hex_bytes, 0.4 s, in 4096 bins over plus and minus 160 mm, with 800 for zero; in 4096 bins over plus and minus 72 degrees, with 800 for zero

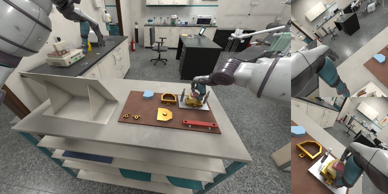R 309 424 543, 0 100 4, -5 -4 100, 21, tips 24 30 134, 26 87 135, 9 56 79. L -268 160 617, 0 100 0, -29 0 -96, 119, tips 21 14 152, 30 -130 154, 6 -130 154. Camera 508, 0 63 78, 100 0 0

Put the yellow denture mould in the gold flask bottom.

7FE7F9868800800800F398008008008008008008008008007FE803800800800800000800800800800800800800800800
